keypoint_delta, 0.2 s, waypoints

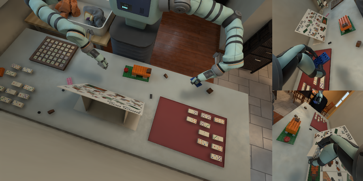R -154 661 442, 5 100 7, 78 0 -62, 42, tips 12 11 105, 17 66 106, 3 66 105. L 383 660 337, 0 100 0, 91 0 41, 17, tips 14 -19 90, 14 -58 92, 6 -38 53. Base. Camera 1597, 6 92 39, 100 -6 0

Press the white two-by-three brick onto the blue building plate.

R500499499511500493489500510t501518497i500489499m500493499 L489502505486501495514501507t500498499i500506498m500500500 B501499500
